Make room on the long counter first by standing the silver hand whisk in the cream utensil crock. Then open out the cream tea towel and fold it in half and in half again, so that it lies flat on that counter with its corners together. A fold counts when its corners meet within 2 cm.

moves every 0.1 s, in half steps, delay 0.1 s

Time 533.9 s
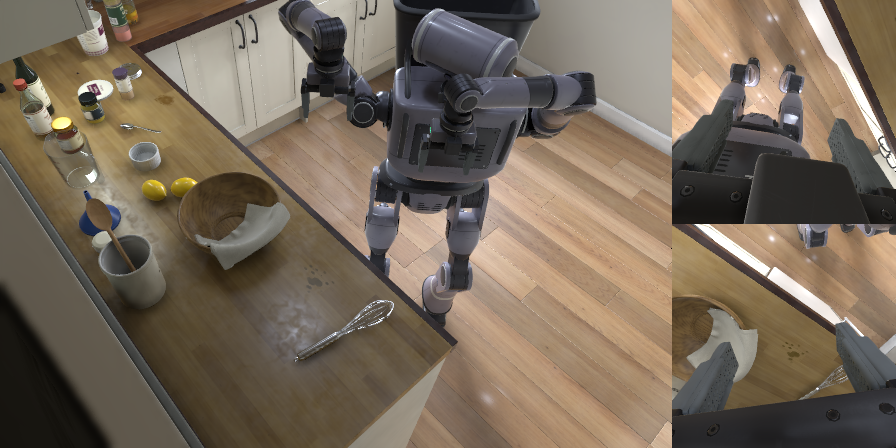C551 R503706503500600500600500492094e483678566 L571718467500600500400500507094e639676487

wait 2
R497500498498504499500
R490500496498510496500
R484500495494516494500
R479500492494522491500e481518504
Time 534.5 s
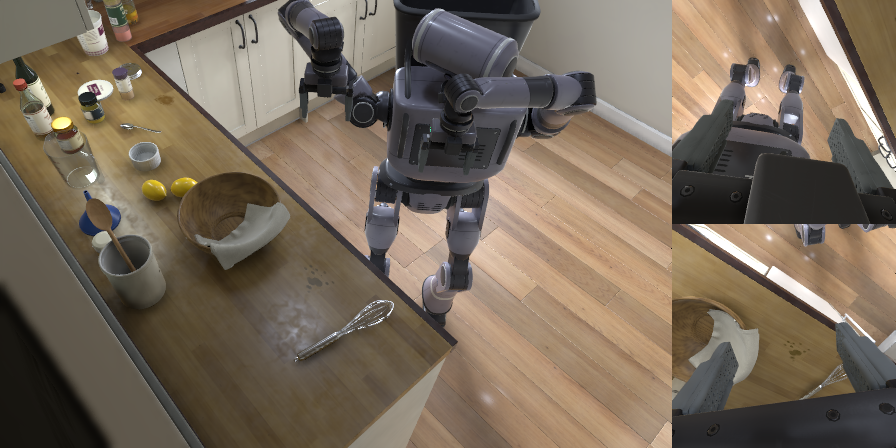C551 R502706502502600498599498486094e483679567 L571718467500600500400500507094e639676487

R475500491493528489500e476524504
R467502489492534486500e475526506
R462502485491540485500e472530506
R457506482491546480500e468536506
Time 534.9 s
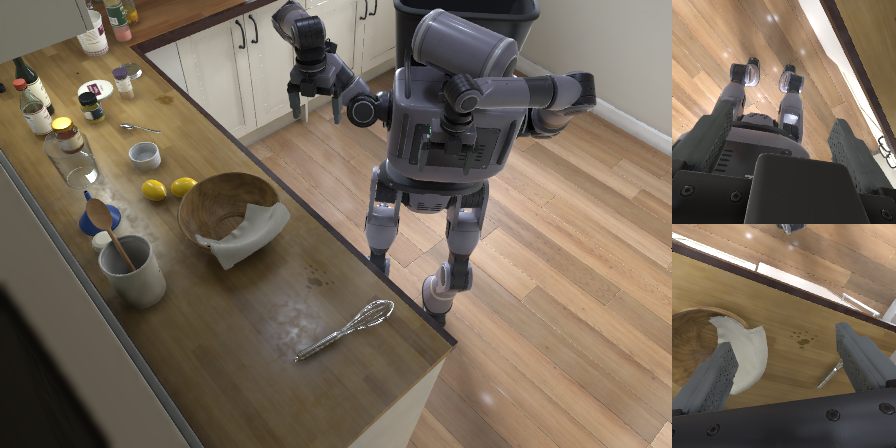C551 R496706500510599492593488466094e479683568 L571718467500600500400500507094e639677487

R452510482492552476500e466542505
R447514478494556472500e465548504
R444520476497560472500e463550498
R443526471500562467500e462554493
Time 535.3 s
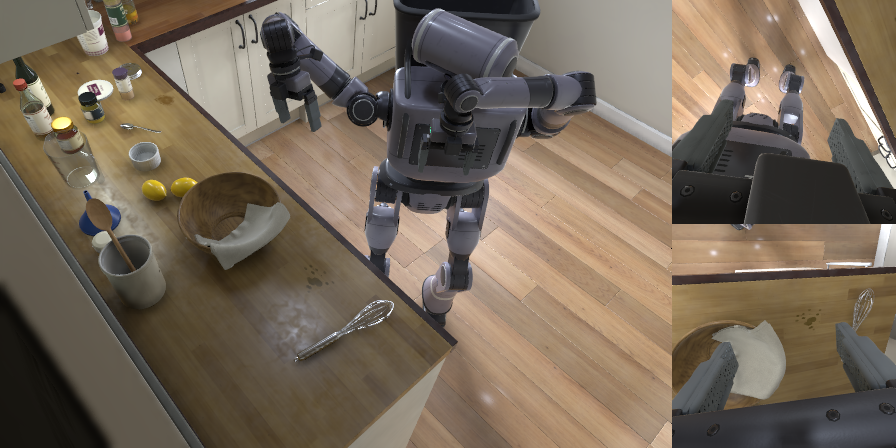C551 R486709496523595480569470435094e472692568 L571718467500600500400500507094e639676487

R440532467504564464500e463558488
R441540463507566462500e463562484
R444548457512568458500e463566479
R450556452518568457500e466564471
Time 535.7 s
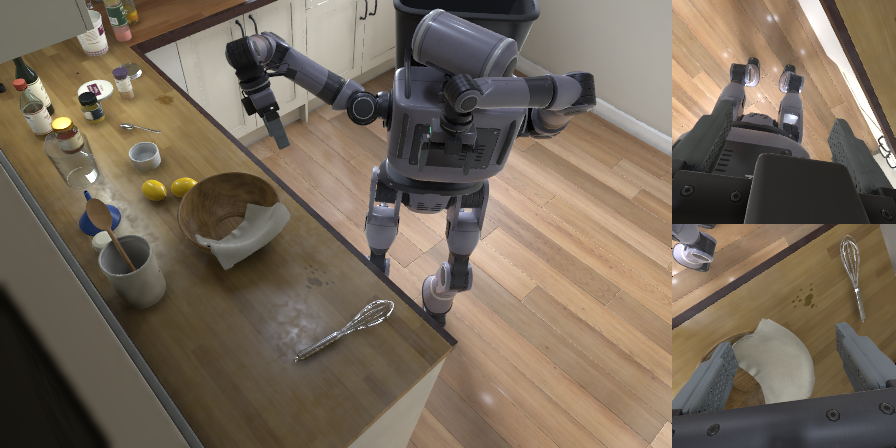C551 R473716488536588470521460411094e463704566 L571718467500600500400500507094e639677487

R454562445522568457500e469564464
R463568439526566455500e473564457
R472572432531564455500e477562450
R482576427536562459500e481558443
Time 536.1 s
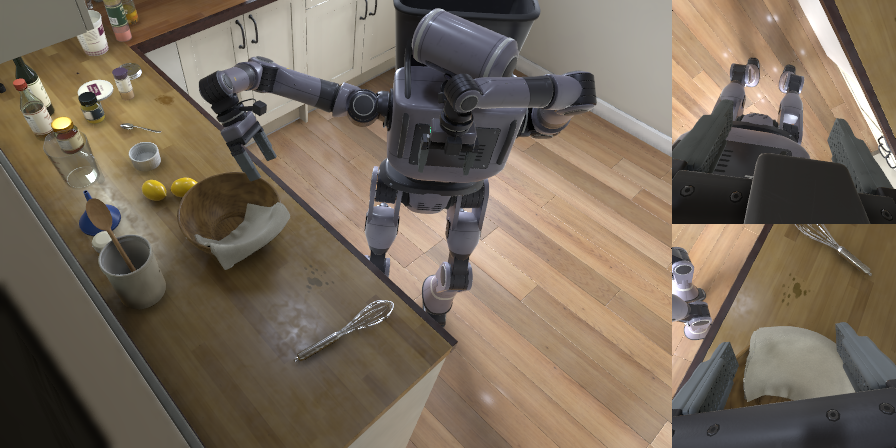C551 R463731474549579463459484410094e455722556 L571718467500600500400500507094e639677487

R494578423539562461500e483556437
R506580419542560463500e491552433
R516576415545556467500e497546427
R525576416547554471500e502538423 Le501496498
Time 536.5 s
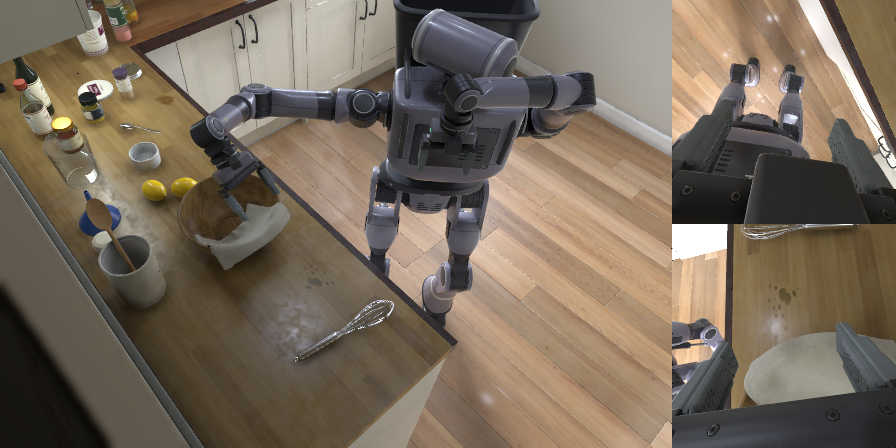C551 R463746459555576464429520433094e453730545 L571717467500600500400500507094e639677487

R535572415547554475500e506530423
R541564417546552479500e511520422
R547558418545550486500e517514421
R549552422543548492500e522508424
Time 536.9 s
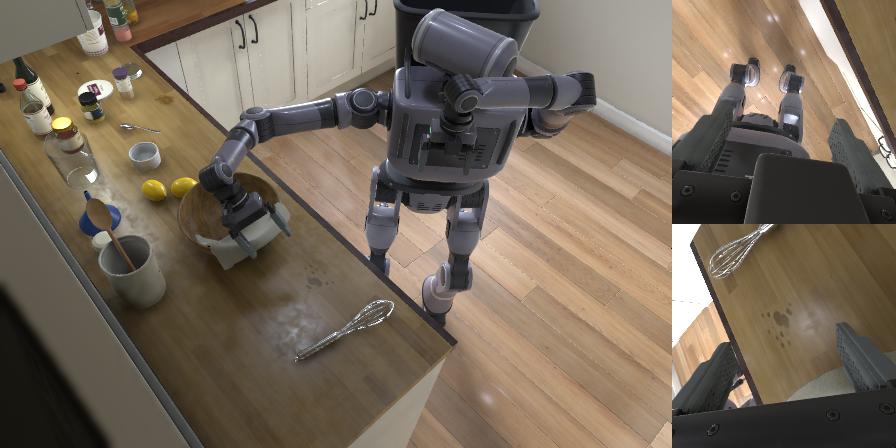C551 R471761441556577470417551476094e455737528 L571718467500600500400500507094e639676487

R549546427541548495500e526502422
R549538429538548500500e530498427
R549532434533546504500e531488432
R546526439528544508500e533486436
